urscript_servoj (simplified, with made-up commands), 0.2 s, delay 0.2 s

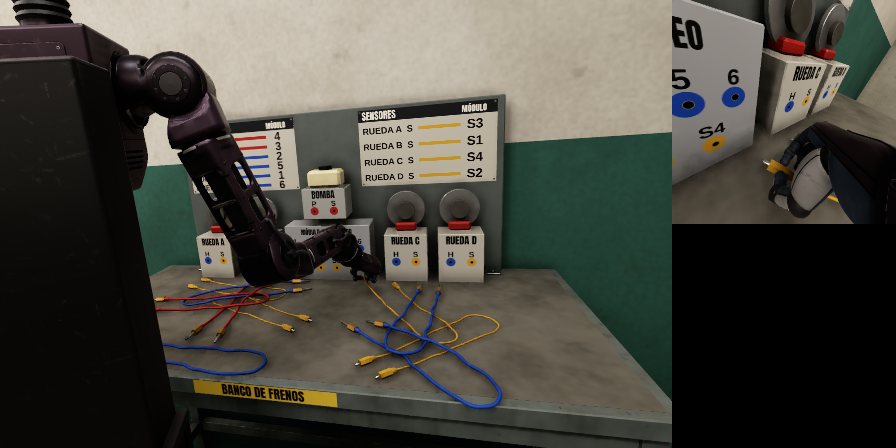R joints -3 17 30 82 -5 -48 71, 399 -496 31, 44 5 -90, 10 -100 0, 2, tips 15 27 90, 16 48 92, 5 37 57, -8 35 50, -18 34 45. Torso joints 883. Base. Camera -575 -319 423, 97 -11 -22, -13 -99 -7
servoj([-0.0447, 0.2985, 0.5204, 1.4268, -0.0941, -0.8456, 1.2419])
rq_move(247)
set_thumb([0.015, 0.027, 0.090])
set_index([0.016, 0.048, 0.092])
set_middle([0.005, 0.037, 0.057])
set_ring([-0.008, 0.035, 0.050])
set_little([-0.018, 0.034, 0.045])
set_torso([0.883])
set_base([0.000, 0.000, 0.0000])

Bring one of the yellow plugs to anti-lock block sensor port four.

servoj([0.0942, 0.1939, 0.5351, 1.3888, -0.4018, -0.9787, 1.4619])
rq_move(255)
set_thumb([0.015, 0.031, 0.089])
set_index([0.016, 0.043, 0.090])
set_middle([0.005, 0.037, 0.056])
set_ring([-0.008, 0.035, 0.049])
